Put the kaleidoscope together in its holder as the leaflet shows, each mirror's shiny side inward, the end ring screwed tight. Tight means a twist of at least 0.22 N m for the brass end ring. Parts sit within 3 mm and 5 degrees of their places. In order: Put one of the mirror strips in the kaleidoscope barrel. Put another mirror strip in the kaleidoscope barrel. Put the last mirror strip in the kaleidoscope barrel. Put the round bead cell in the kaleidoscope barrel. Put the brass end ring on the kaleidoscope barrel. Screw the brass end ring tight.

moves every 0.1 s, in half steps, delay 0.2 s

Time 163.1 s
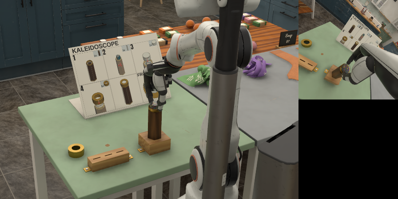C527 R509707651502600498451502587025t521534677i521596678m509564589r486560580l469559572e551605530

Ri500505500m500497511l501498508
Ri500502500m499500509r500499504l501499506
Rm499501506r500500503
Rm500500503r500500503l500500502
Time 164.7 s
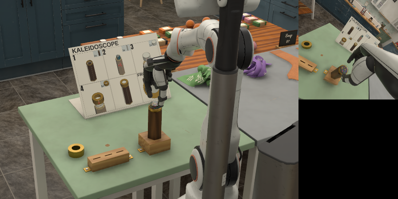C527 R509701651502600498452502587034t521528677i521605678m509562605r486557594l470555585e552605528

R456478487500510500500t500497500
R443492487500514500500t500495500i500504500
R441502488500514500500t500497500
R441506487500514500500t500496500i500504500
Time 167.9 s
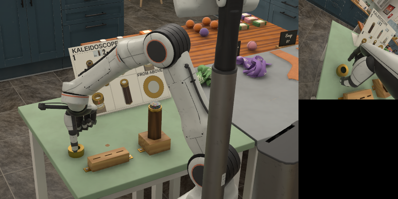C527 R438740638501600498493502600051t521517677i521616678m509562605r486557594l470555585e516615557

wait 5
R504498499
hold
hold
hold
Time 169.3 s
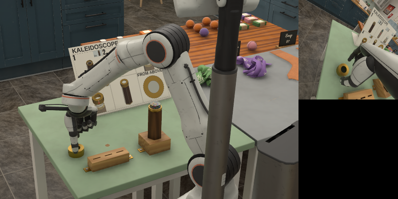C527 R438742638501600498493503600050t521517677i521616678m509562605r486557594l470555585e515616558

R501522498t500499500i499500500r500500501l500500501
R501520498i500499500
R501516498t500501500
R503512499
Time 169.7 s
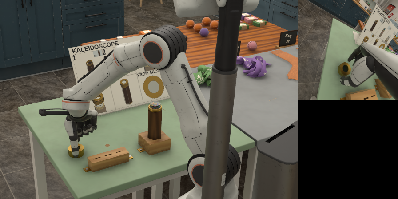C527 R438746638501600497493503600048t521519677i521614678m509562606r486557594l469555585e513617559

R503506499
hold
R502498501
hold
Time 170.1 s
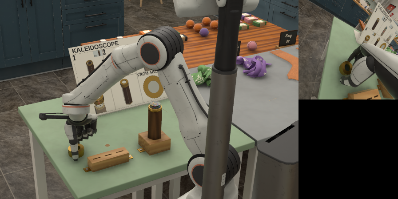C527 R438749638501600497493503600047t522519677i521613678m509562606r486557594l469555585e512618560

hold
R503498499t500503500i500497500
Rt500505500i500495500
Rt500505500i500495500
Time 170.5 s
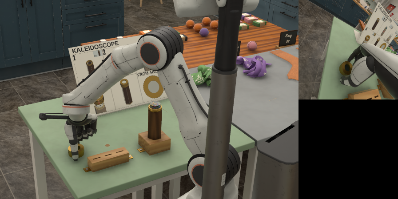C527 R438749638501600498493503600047t522519677i521613678m509562606r486557594l469555585e512618560

Rt500504500i500495500
Rt500504500i500495500
Rt500504500i500495500
Rt500505500i500495500
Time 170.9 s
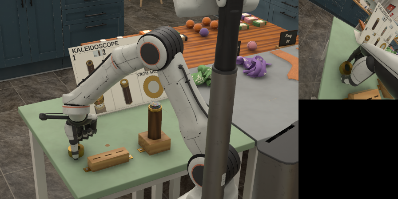C527 R438750638501600498493503600038t522525677i521607678m509562606r486557594l469555585e512618560

Rt500505500i500495500
Rt500502500i500497500l501500499
Rt500507499i500492499m500500497r500500497l501500497
Rt501513497i501487497m500499495r500500496l501500496
Rt501515497i502485497r500500496l501501496
Rt501517497i502483497m500500495r500500496l501501496
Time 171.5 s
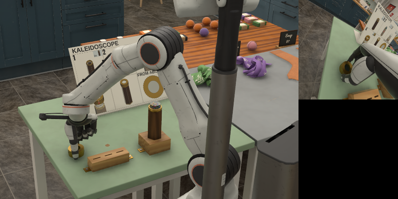C527 R438749638501600498493503600033t521528677i521603679m509562605r486557593l470556584e512618560

Ri502484497m500500495r500500496l501501496
Rm500500496r500500496
Rm500500496r500501496l500501497
Rm500500496r500501496l500501497
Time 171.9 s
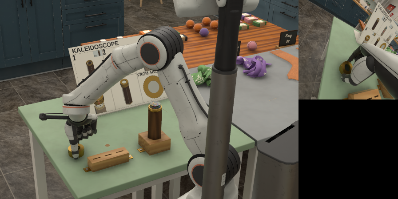C527 R438750638501600498493502600031t521529676i522602678m509562598r486557588l470557579e512618560

Rm500500496r499501496l500501497
R502490501m500501496r499501497l500501497
R502482501
R503470499m500502498r500502498l500501498
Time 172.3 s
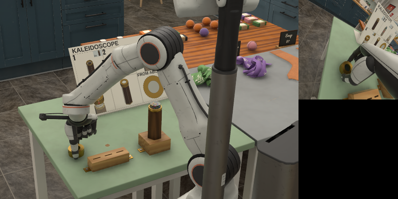C527 R438750638501600498493502600031t521529676i522602678m509562593r486558583l470558575e512618560

R503462497
R505450497
R509442499m500500499r499502499
R511440499
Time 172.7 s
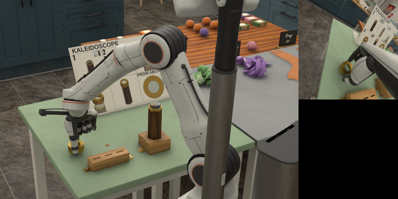C527 R438744638501600498493502600032t521529676i522602678m509564590r486559580l469559572e514616558

R512442502
R516444503
R520444504
R520444504
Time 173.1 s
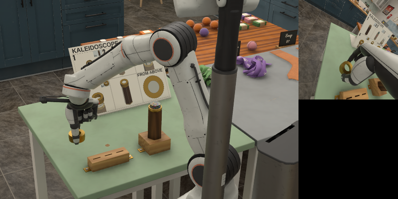C527 R440732638501600498493502600032t521529676i522602678m509564589r485561579l469559572e521613554

R520444504
R521448505
R523450506
R527452507500496500500
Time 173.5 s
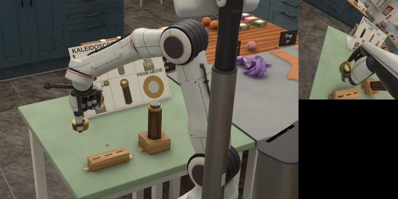C527 R443721638501600498493502600032t521529676i522602678m509564589r485561579l469559572e527610551

R529454508500488500500
R530458506500482500500
R530462506500478500500
R532466505500476500500
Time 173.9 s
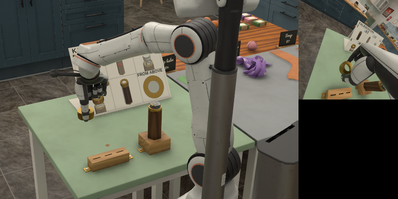C527 R449710640501600498489502599032t521529676i522602678m509564589r485561579l469559572e534608547

R534468505500476500500
R536472506500476500500
R537474504500476500500
R537476504498476499500
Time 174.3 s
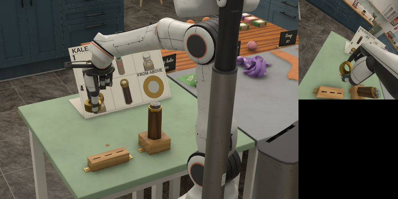C527 R455703641502600498471502596032t521529676i522602678m509564589r485561579l469559572e542606542

R538478506498476499500
R539480509500476500500
R541482510500474500500
R541482510500474500500
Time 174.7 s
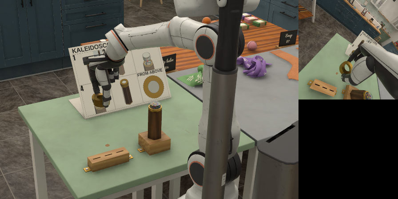C527 R463698642502600498454503589032t521529676i522602678m509564589r485561579l469559572e547605538

R541486510500476500500
R542486508500476500500
R544486508498476499500
R544488508498476499500
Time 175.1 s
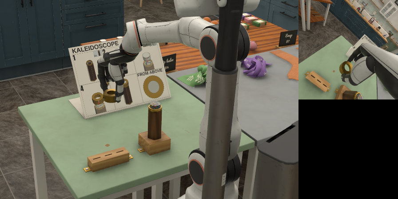C527 R472695644503600499437502578032t521529676i522602678m509564589r485561579l469559572e550605535

R544494508500474500500
R542496508500474500500
R542494508498476499500
R542494508498476499500
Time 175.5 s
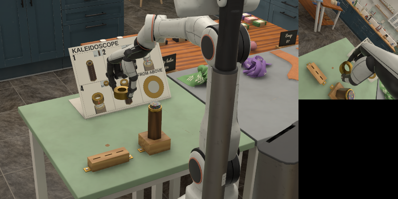C527 R481693645503600500424502564032t521529676i522602678m509564589r485561579l469559572e550605535

R544494508500476500500
R544496508500476500500
R543496510499476497500
R541496510499474497500
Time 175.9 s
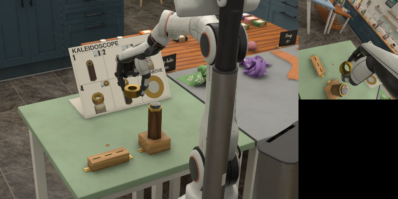C527 R490692646502600501413501549032t521529676i522602678m509564589r485561579l469559572e550605537

R542496508498474499500
R544500508496476499500
R544504508497478497500
R540516507499486497500
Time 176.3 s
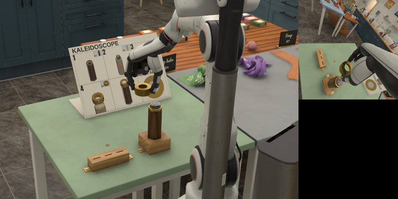C527 R499691648502600502405501531032t521529676i522602678m509564589r485561579l469559572e549606543

R536528506498494499500
R526534504
R514534503499498497500
R504526499
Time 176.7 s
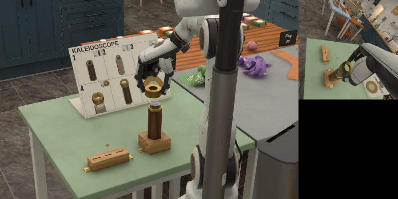C527 R508694650502600501402502520032t521529676i522602678m509564589r485561579l469559572e549606548

R501518498
R501508498
hold
hold
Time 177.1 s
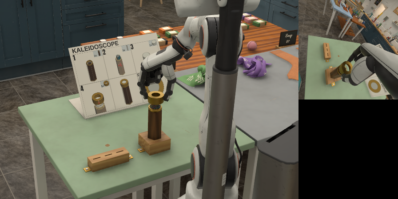C527 R510701650503600500402503519032t521529676i522602678m509564589r485561579l469559572e550607551

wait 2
R499498497
hold
Rt502516497
R501498498
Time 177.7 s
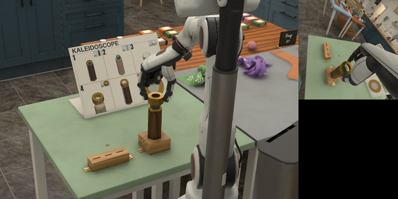C527 R510701650503600500402503519032t521529676i522602678m509564589r485561579l469559572e549607551

hold
hold
R501500498
R499502496
R499504496
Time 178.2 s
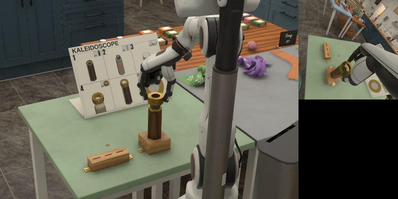C527 R510701650503600500402503519032t522529676i522602678m509564589r485561579l469559572e549607551

R501506498
R501508498
R501510498
R501508498
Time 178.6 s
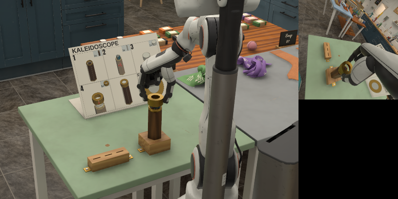C527 R510703650503600500402503519032t522529676i522602678m509564589r485561579l469559572e549607551

R501504498
R501502498
hold
R500500500
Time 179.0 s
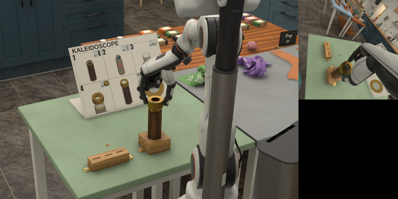C527 R510705650503600500402503519032t522529676i522602678m509564589r485561579l469559572e549607552

R500500500
R500502500
hold
R501500498
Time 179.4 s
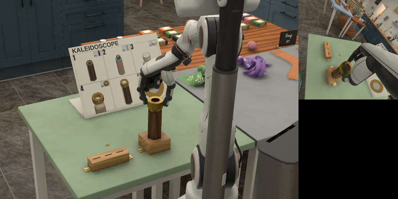C527 R510706650503600500402503519032t522529676i522602678m509564589r485561579l469559572e549607552

hold
R501500498
R501502498
hold
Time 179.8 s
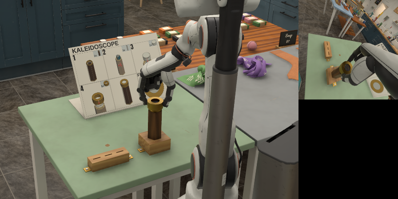C527 R510706650503600500402503519032t522529676i522602678m509564589r485561579l469559572e549607552

R501500498
R501500498
R501502498
hold
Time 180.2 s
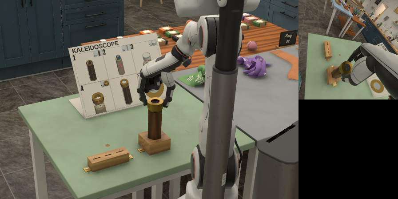C527 R510707650503600500402503519032t522529676i522602678m509564589r485561579l469559572e549607552

R501502496
hold
R501498498
hold
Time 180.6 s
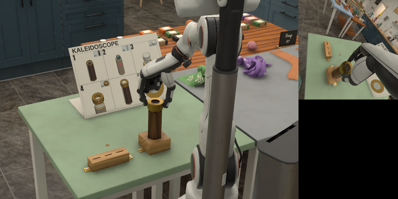C527 R510707650503600501402503519032t522529676i522602678m509564589r485561579l469559572e549607552

hold
R501498498
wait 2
Rt501509499i501491499m500500501r500500501l500500501
Rt500499500i500501500m500500503r500499502l500499502
Rt500495500i501505500m500499504r500499503l501499503
Rt492497500i507503500m500499504r500499503l501499503
Rt482501500i517499500m500500503r500500503
Rt476508500i523492500m500500502l501500502
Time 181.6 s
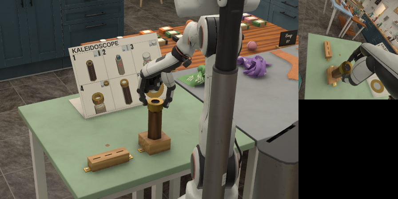C527 R510707650503600500402503519035t522527677i522604678m509563592r486560582l469559574e549607552

Rt479511500i520489500m500500502r500500502
Rt490511500i509489500m500500502l501500502
Rt502512500i499489499m500500502r500499502
Rt508513500i493488498
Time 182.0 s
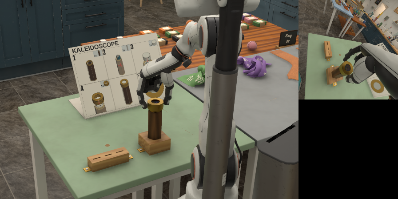C527 R510707650503600500402503519027t496532677i547598679m509563595r486560585l469558577e549607552

Rt510509500m500500501
Rt510507500i493492498
Rt512506500i492493498m500500501r500500501l500500501
Rt513505499i490494497
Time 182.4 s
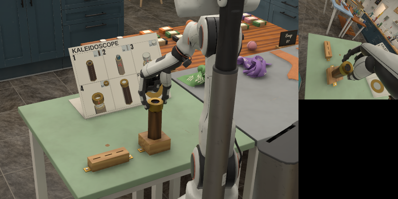C527 R510707650503600500402503519016t496540677i547592679m509563597r486559587l470558578e549607553

Rt515506499i489494497
Rt516506498i488494497
Rt517508498i488492497
Rt516510498i489491498
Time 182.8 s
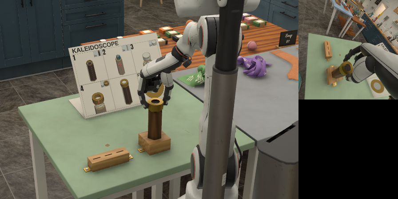C527 R510707650503600500402503519025t504534677i540597678m509563598r486559588l469558579e549607553

Rt513512498i491490498m500500501
Rt506500500i494501500
Rt502498500i497502500
Rt500496500i499504500
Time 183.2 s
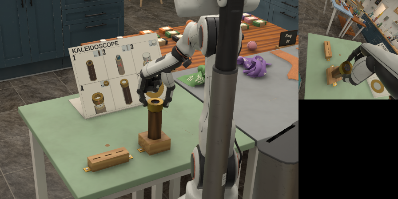C527 R510707650503600500402503519032t518529677i526602678m509563598r486559588l469558579e549607553

Rt496497500i504503500
Rt487500500i513500500
Rt478506500i522494500
Rt477511499i523489499
